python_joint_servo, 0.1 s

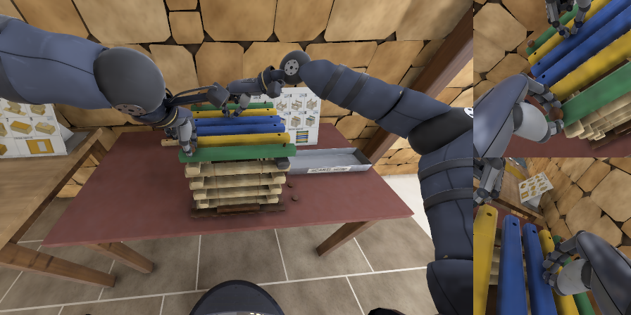R joints 98 32 -85 86 112 -45 -19, 596 11 305, 13 32 -94, 35 87 35, 3, tips 15 40 123, 24 58 125, 6 57 126, -10 40 66, -21 39 59. L joints 146 36 -120 128 91 -69 91, 436 113 301, 0 0 -100, -100 -6 0, 17, tips 15 -30 125, 24 -61 126, 6 -63 125, -9 -40 66, -21 -39 60. Torso joints 605. Base. Head -1 45. Camera 130 -2 568, 71 -1 -71, -2 -100 0
right.servo_j([1.707, 0.565, -1.476, 1.505, 1.961, -0.780, -0.337])
right.gripper.move(0.003)
right.move_thumb(0.015, 0.040, 0.123)
right.move_index(0.024, 0.058, 0.125)
right.move_middle(0.006, 0.057, 0.126)
right.move_ring(-0.010, 0.040, 0.066)
right.move_little(-0.021, 0.039, 0.059)
left.servo_j([2.542, 0.630, -2.088, 2.240, 1.587, -1.199, 1.590])
left.gripper.move(0.017)
left.move_thumb(0.015, -0.030, 0.125)
left.move_index(0.024, -0.061, 0.126)
left.move_middle(0.006, -0.063, 0.125)
left.move_ring(-0.009, -0.040, 0.066)
left.move_little(-0.021, -0.039, 0.060)
torso.move(0.605)
base.move(0.000, 0.000, 0.000)
head.move(-0.016, 0.786)

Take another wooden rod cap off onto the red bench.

right.servo_j([1.698, 0.560, -1.481, 1.501, 1.958, -0.777, -0.341])
right.gripper.move(0.010)
right.move_thumb(0.015, 0.032, 0.125)
right.move_index(0.023, 0.058, 0.126)
right.move_little(-0.021, 0.040, 0.059)
left.servo_j([2.541, 0.631, -2.089, 2.238, 1.587, -1.198, 1.585])
left.gripper.move(0.000)
left.move_thumb(0.018, -0.055, 0.116)
left.move_index(0.022, -0.048, 0.121)
left.move_middle(0.005, -0.053, 0.120)
left.move_ring(-0.009, -0.040, 0.063)
left.move_little(-0.021, -0.039, 0.057)
